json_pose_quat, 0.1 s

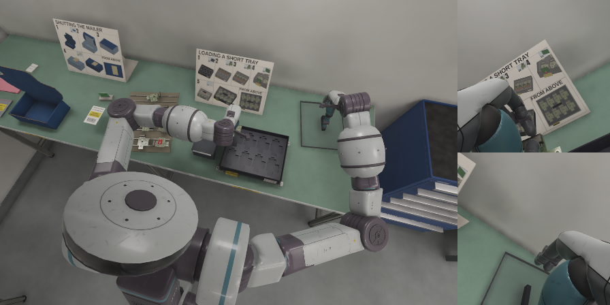R 788 -485 237, 0 0 -100, 100 0 0, 119, tips 21 -14 152, 30 130 154, 6 130 155. L 688 -71 167, 30 1 -95, -95 -9 -30, 0, tips 24 -43 133, 28 -70 135, 9 -55 81. Base. Camera 103 -201 1112, 39 11 -91, 25 -97 -1
{"right": {"position": [0.788, -0.485, 0.237], "rotation": [0.001, -0.707, -0.707, 0.000], "gripper": 0.119, "thumb": [0.021, -0.014, 0.152], "index": [0.030, 0.130, 0.154], "middle": [0.006, 0.130, 0.155]}, "left": {"position": [0.688, -0.071, 0.167], "rotation": [0.107, -0.732, 0.664, -0.109], "gripper": 0.000, "thumb": [0.024, -0.043, 0.133], "index": [0.028, -0.070, 0.135], "middle": [0.009, -0.055, 0.081]}, "base": [0.000, 0.000, 0.000]}

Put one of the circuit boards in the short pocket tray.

{"right": {"position": [0.788, -0.484, 0.238], "rotation": [0.000, -0.707, -0.707, 0.000]}, "left": {"position": [0.688, -0.077, 0.133], "rotation": [0.106, -0.731, 0.665, -0.113], "thumb": [0.025, -0.047, 0.131], "index": [0.028, -0.067, 0.134]}}
